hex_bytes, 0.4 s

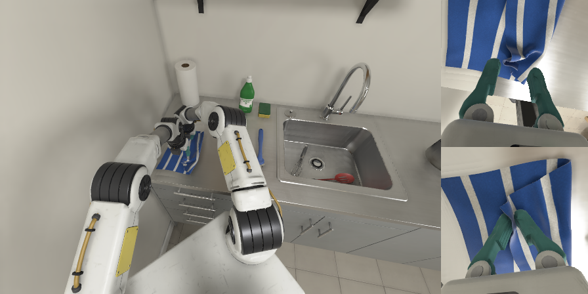R -156 727 635, -2 97 23, 100 4 -7, 1. L -165 661 490, 3 98 17, 98 0 -17, 35. Camera 1659, 0 79 62, 100 0 0

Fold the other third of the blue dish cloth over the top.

800800800800800800FFF800800800800800800830
